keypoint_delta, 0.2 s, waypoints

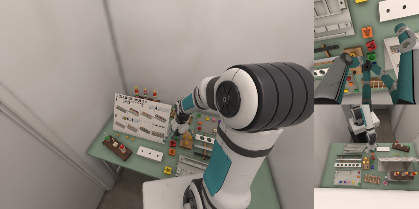R 128 696 420, 1 100 3, -14 -3 99, 19, tips 0 -16 145, 89 -29 145, 11 15 146, -11 15 146, -89 -29 145. Base. Camera 878, 0 72 70, 100 0 0

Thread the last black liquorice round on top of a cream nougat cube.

R357482467499500512497501483t500507496i500500500m495494496r505493496l500500500 B500500500
